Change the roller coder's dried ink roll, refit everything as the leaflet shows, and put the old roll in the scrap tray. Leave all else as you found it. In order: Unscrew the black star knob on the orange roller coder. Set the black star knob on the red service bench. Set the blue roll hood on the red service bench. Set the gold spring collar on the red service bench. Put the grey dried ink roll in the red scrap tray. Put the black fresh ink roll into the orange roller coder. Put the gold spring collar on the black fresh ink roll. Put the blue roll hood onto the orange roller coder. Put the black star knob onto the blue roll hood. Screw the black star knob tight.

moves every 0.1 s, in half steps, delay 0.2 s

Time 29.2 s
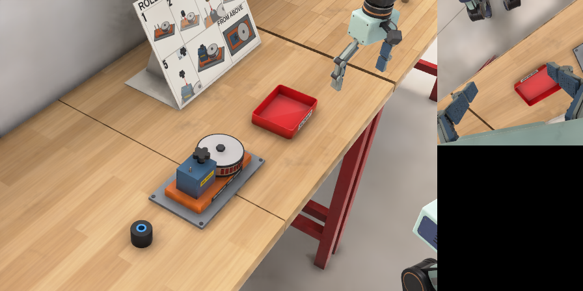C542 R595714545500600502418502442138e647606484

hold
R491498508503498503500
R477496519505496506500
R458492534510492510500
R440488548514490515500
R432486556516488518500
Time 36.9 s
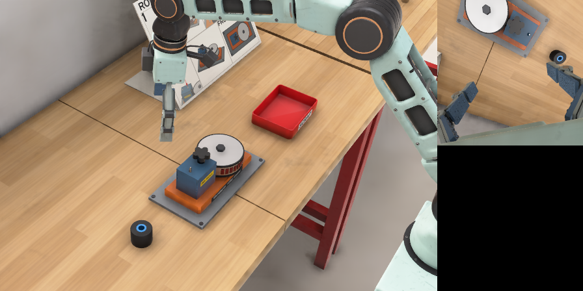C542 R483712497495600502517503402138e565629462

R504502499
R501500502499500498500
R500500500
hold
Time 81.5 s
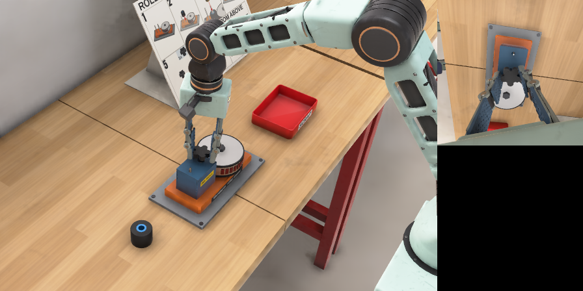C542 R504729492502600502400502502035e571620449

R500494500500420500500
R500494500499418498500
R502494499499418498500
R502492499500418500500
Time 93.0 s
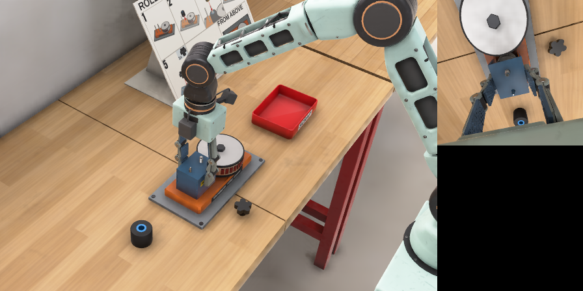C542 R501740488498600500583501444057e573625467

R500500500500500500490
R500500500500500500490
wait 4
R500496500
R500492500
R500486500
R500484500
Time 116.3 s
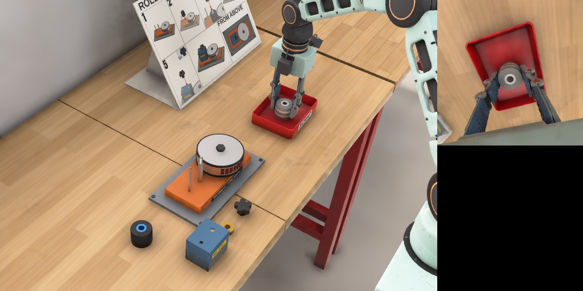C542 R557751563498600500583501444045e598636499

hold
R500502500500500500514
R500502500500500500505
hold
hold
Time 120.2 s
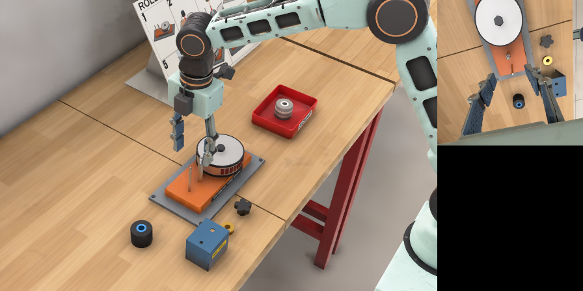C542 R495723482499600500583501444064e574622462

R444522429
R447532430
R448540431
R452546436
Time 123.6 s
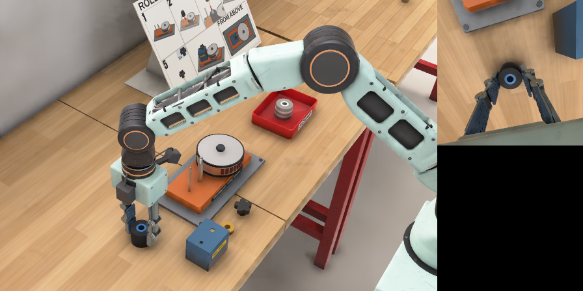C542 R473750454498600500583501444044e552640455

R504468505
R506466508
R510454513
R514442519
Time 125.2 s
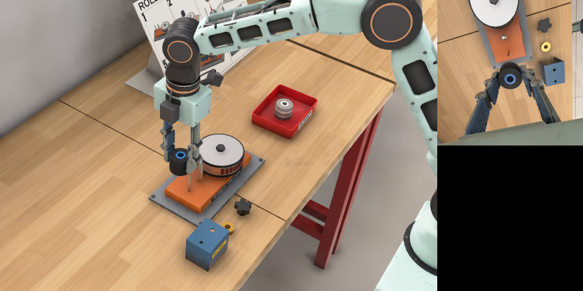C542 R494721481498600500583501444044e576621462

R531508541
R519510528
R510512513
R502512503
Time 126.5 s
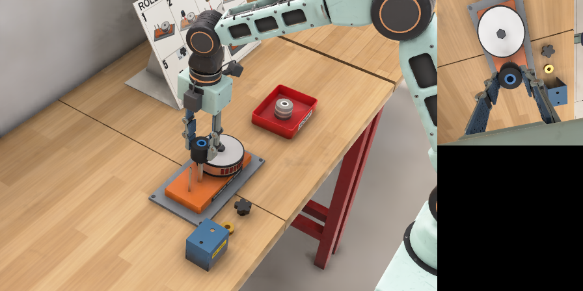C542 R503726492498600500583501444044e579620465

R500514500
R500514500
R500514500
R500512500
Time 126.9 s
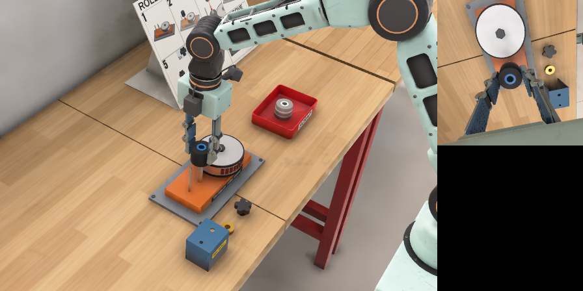C542 R503729492498600500583501444044e578621466

R500510500
R500510500
R500510500
hold
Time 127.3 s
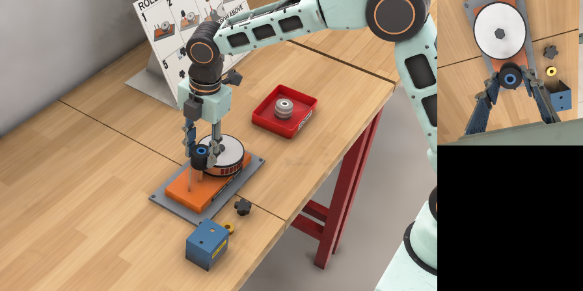C542 R503732492498600500583501444044e578622466

hold
hold
R500506500
R499514498
R499524498
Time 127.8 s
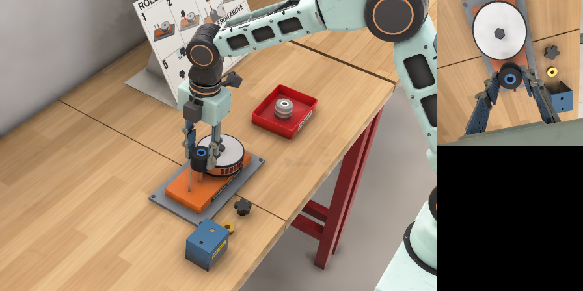C542 R503733492498600500583501444044e577622467

R500526500
R500528500
R499526498
R499524498
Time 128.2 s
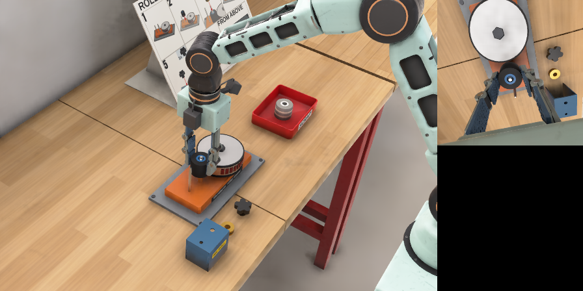C542 R503738492499600500583501444044e575624468

R500522500
R500520500
R500516500
R499510498
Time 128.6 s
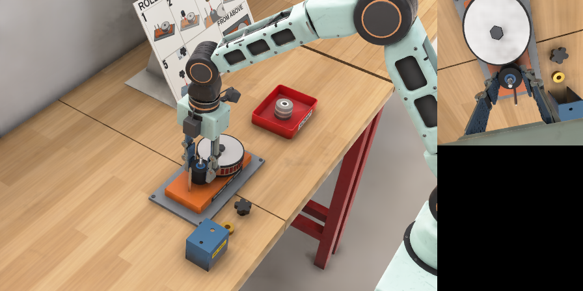C542 R503743492498600500583501444044e574626469

R499508498
hold
R500504500
hold
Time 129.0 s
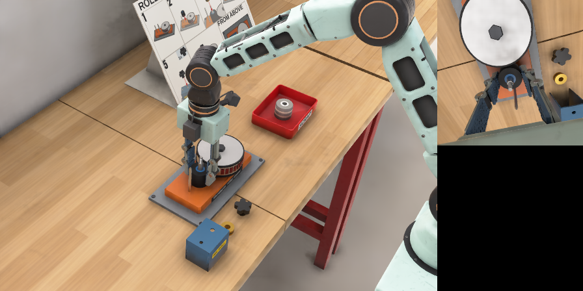C542 R503745492498600500583501444044e573626469

hold
R500506500
R500508500
R500510500
R500512500
hold
hold
R500506500
R500502500500500500515
R500500500500500500514
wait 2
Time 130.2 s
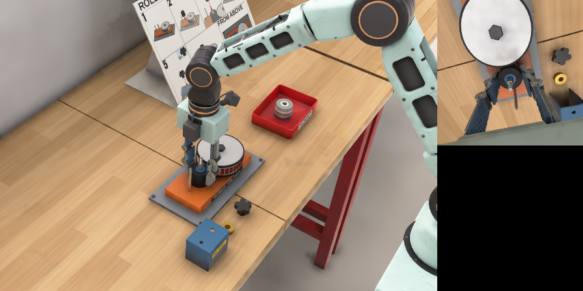C542 R503745492498600500583501444051e573626469

hold
hold
R500488500
R500474500
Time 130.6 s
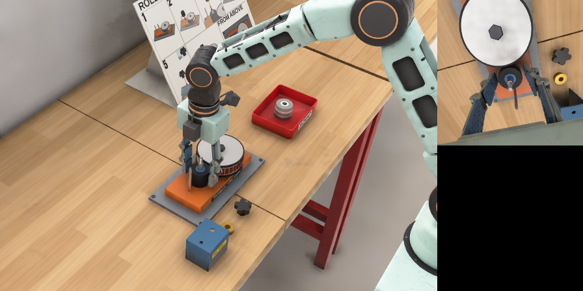C542 R503744492499600500583501444058e573626469

R500462500
R500456500
R500450500
R500448500500500500497
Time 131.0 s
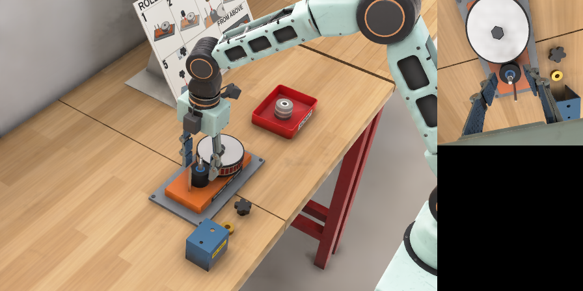C542 R503736492498600500583501444058e576623468

R504458499
R510470493500500500496
R520480477
R531488461
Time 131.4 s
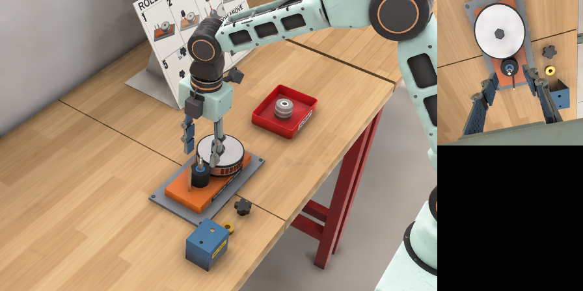C542 R504728491498600500583502444054e580620465

R535498451
R536508445499500498495
R533518445
R527526447
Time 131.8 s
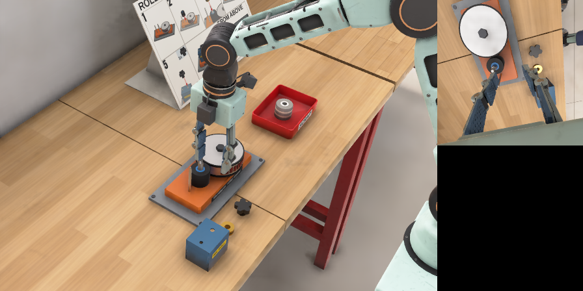C542 R511727481498600500583502444049e586614459

R523534447
R519542448500500500497
R517544452
R515546456
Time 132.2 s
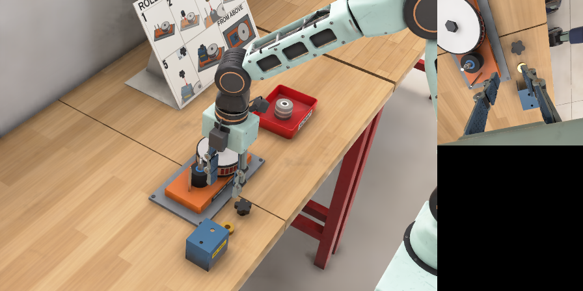C542 R517734470498600500583502444046e587613455

R510554470
R504560485
R500552497
R500538500
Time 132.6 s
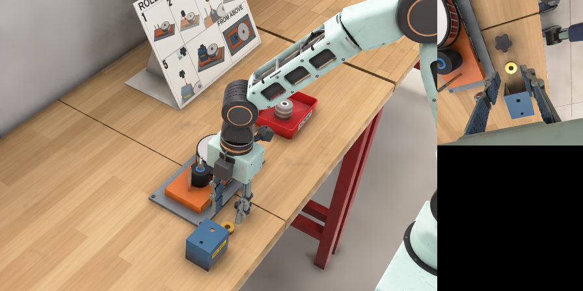C542 R519746463498600500583501444046e582615455

R500528500
R500522500
R500516500
R502512499
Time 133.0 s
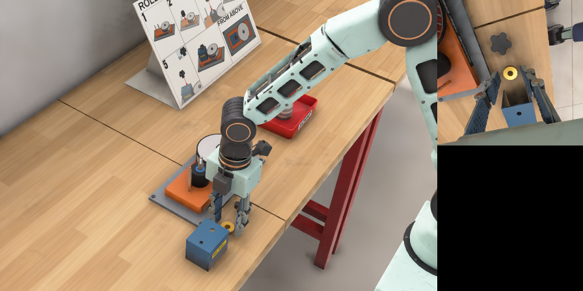C542 R519753463498600500583501444046e578618457

R500506500
hold
hold
hold
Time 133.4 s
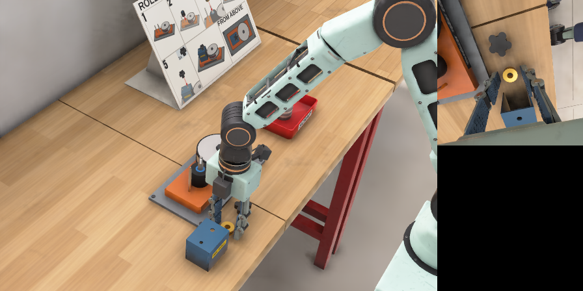C542 R519755463498600500583501444046e577618457

R500500500500500500490
hold
hold
hold
R500500500500500500464
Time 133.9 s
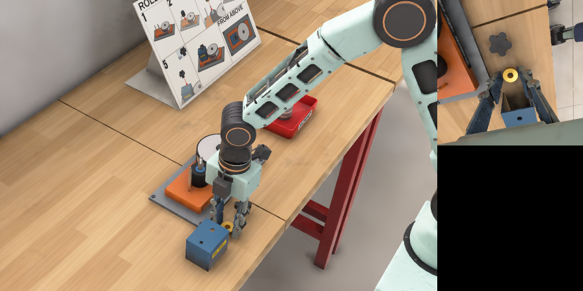C542 R519755463498600500583501444036e577618457

hold
hold
hold
hold
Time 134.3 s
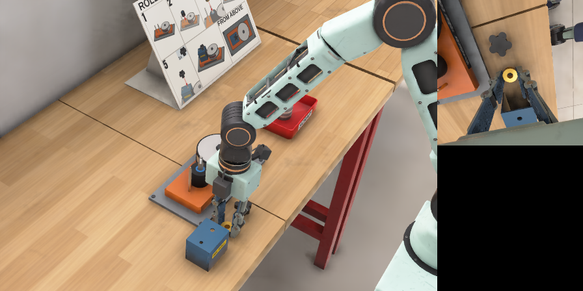C542 R519755463498600500583501444028e577618457

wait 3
R500492500
R500484500
R500478500
R501474502
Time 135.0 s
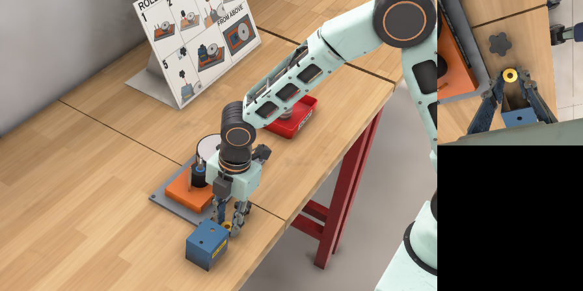C542 R519754463498600500583501444028e578618457

R498470504
R495464506
R492450513
R490436520
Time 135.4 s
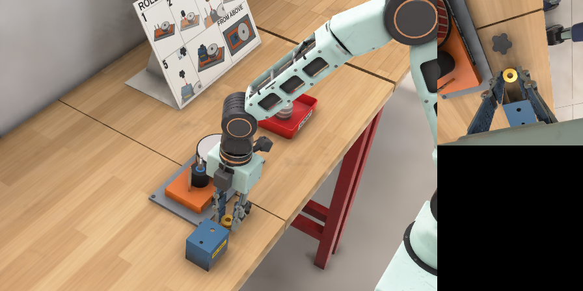C542 R519748463498600500583501444028e582615456

R486438531
R480448540
R476454548
R476458551
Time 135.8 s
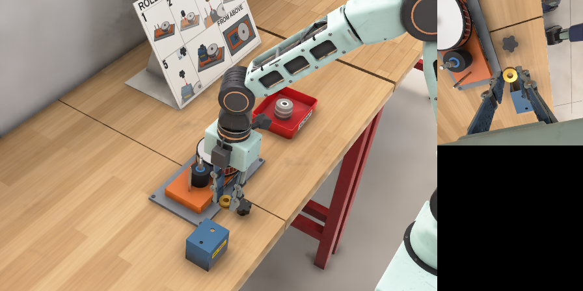C542 R516735469498600500583502444028e587613456

R474462555
R471470557
R466484558
R466496558
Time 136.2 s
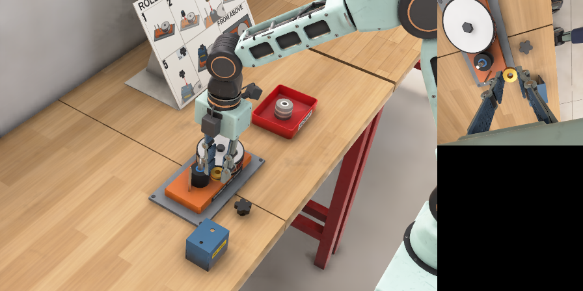C542 R509725482498600500583501444028e585615460

R472506546
R481510527
R488512511
R495512504
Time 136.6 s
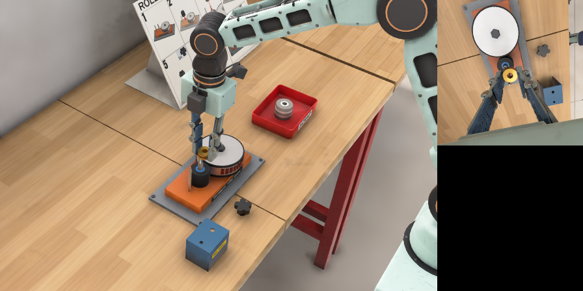C542 R504725491499600499583501444028e580620465

hold
R502502499
hold
hold
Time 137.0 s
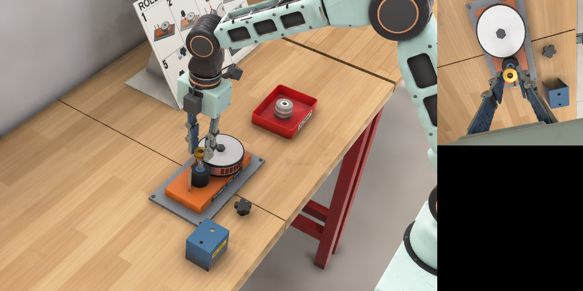C542 R503727492498600500583501444028e579621466

R500502500
R500506500
R500510500
R500512500
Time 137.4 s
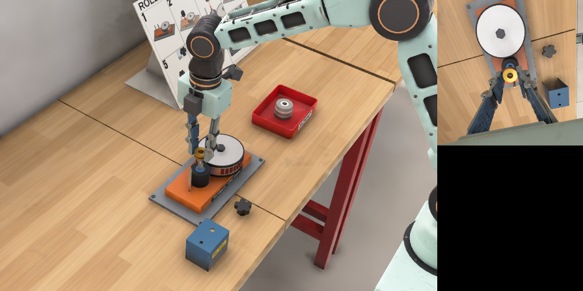C542 R503728492498600500583501444028e579621466

R500514500
R500516500
R500514500
R500512500
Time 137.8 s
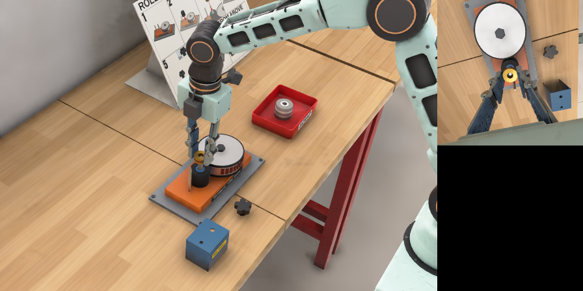C542 R503731492498600500583501444028e578622467

R502512499
R502512499
R500512500
R500512500
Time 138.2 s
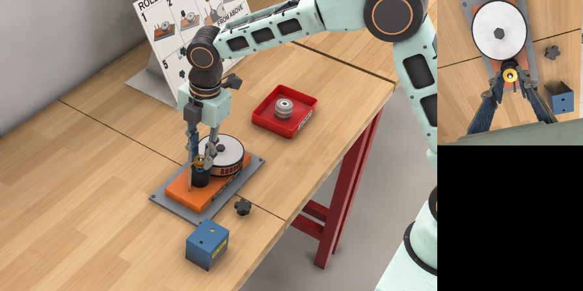C542 R503734492498600500583501444028e577622467

hold
hold
hold
R500504500
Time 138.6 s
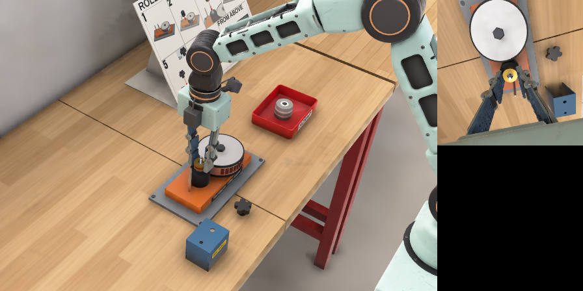C542 R503735492498600500583501444028e577623467

R500508500
R500510500
R500510500
R500508500
R499510498
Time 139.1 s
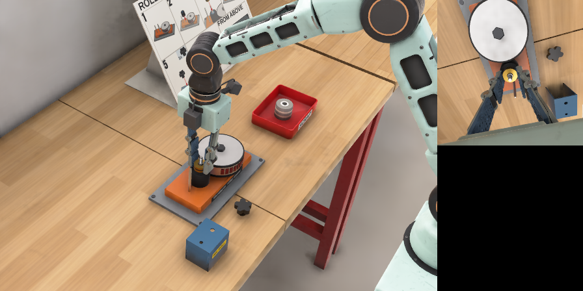C542 R503737492498600500583501444028e576623468

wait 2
R499506498
R499504498500500500516
R500502497
hold
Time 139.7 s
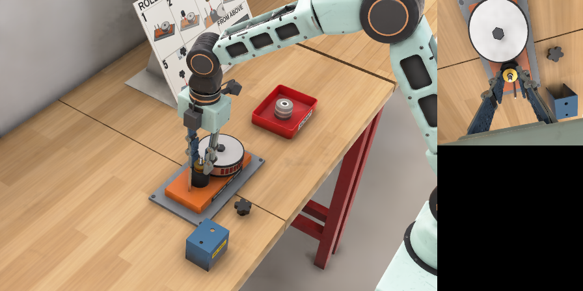C542 R503737492498600500583501444028e576623468

hold
hold
hold
R498486501
R498470501
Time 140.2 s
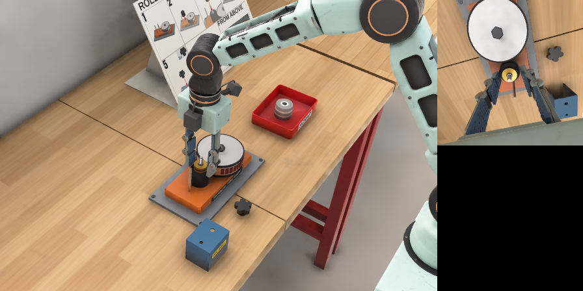C542 R503737492498600500583501444044e576623468

R500458500
R502456499500500500506
R503460490
R506470478499500498512
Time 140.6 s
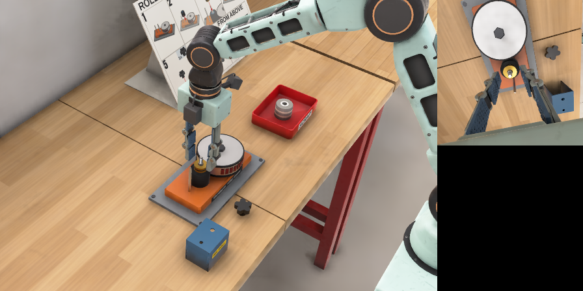C542 R503729492498600500583502444044e579621466

R507482457
R510492437500500500517
R512498426
R512504423500500500510
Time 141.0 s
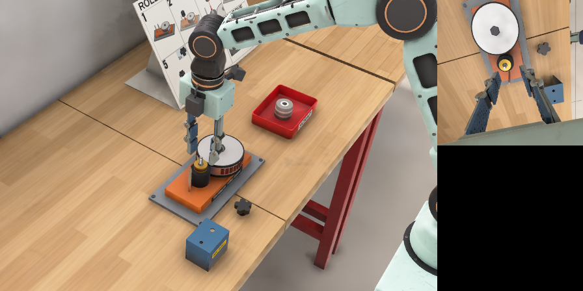C542 R504725485498600500583501444051e582617461

R510508424
R508510424499500498507
R506518425
R503524428498500501504
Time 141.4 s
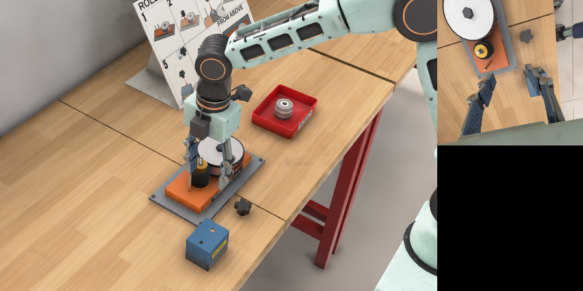C542 R507726466498600500583501444072e584614454

R502530426
R501532432
R499546448
R499556468
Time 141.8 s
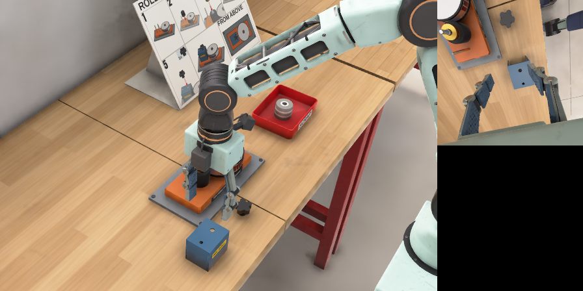C542 R508731452498600500583502444076e582614450

R502552486
R500542497
R501530502500500500500
R500522500
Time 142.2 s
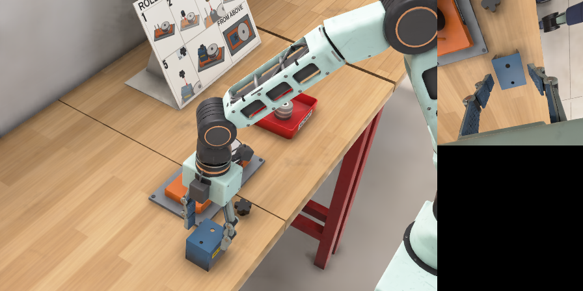C542 R508743446498600500583501444076e576617450

R502516499
R500512500
R500506500
R500502500
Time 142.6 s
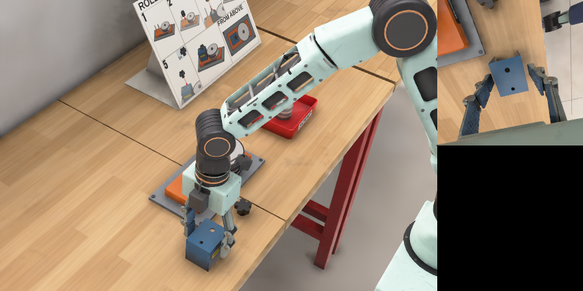C542 R508747446498600500583501444076e574619451

hold
hold
R498500501500500500487
hold
hold
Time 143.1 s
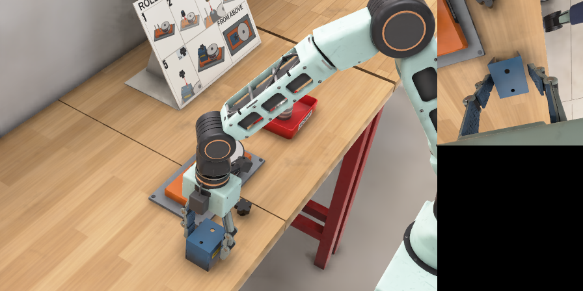C542 R508748446498600500583501444076e574619451

hold
R500500500500500500460
R500500500500500500460
R500500500500500500460
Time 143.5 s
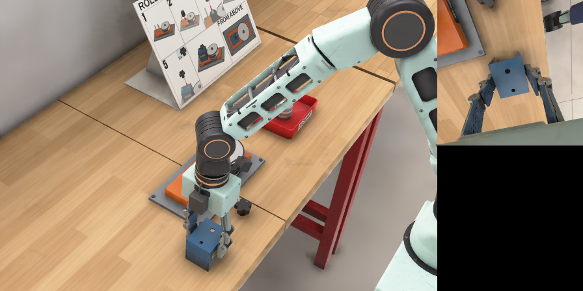C542 R508748446498600500583501444058e574619451

R500500500500500500490
R500500500500500500490
R500500500500500500490
hold
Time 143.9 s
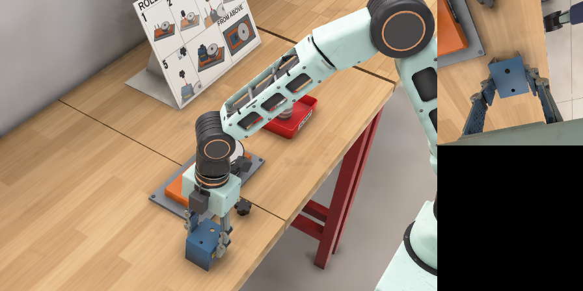C542 R508748446498600500583501444057e574619451

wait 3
R500492500
R500484500
R498476501
R498474501
R501468504
R499462508
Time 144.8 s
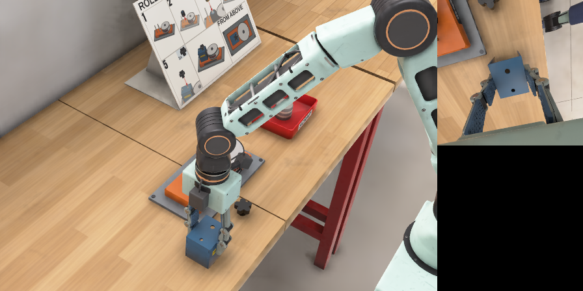C542 R507744446498600500583502444057e576617450

R499448516
R498438524
R495440536
R492450546
